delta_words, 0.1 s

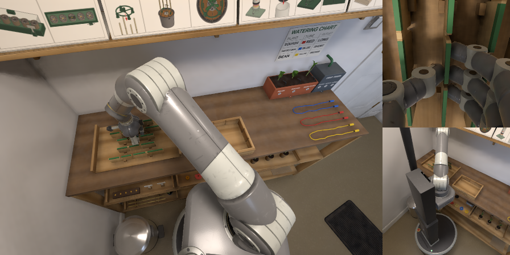R -296 827 457, -2 100 7, -21 -7 98, 0, tips 0 -13 175, 30 10 178, 0 10 178, -30 10 178. Base. Head 5 58. Camera 885, 0 85 53, 100 0 0

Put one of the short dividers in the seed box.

R up 7 near 1 tipaway 0t500520490i500488495m500489496r500489496 B500500500 E501500
